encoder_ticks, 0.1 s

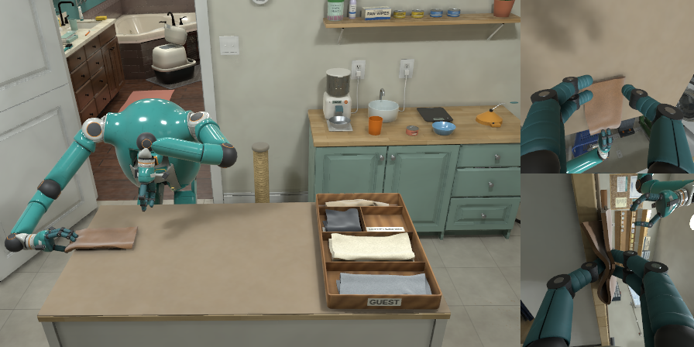R joints 58 46 -13 53 140 -90 -98, 571 -215 803, 3 100 5, -1 -5 100, 0, tips 0 -8 144, 12 9 145, -12 9 145. L joints 107 52 -51 108 -101 101 73, 536 73 934, 30 -8 -95, 95 -4 30, 39, tips 0 28 146, 12 -27 147, -12 -27 147. Torso joints 358. Base. Camera 2015 549 1878, -87 -3 -48, -2 100 -3
2708,2570,1902,2655,3637,1023,937,0,0,-8,144,12,9,145,-12,9,145,3271,2641,1467,3276,894,3195,2879,39,0,28,146,12,-27,147,-12,-27,147,358,0,0,2048

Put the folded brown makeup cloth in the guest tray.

2703,2577,1903,2675,3634,1036,947,0,0,11,133,12,-7,138,-12,-7,138,3269,2646,1469,3279,896,3195,2876,39,0,28,145,12,-27,147,-12,-27,147,358,0,0,2048
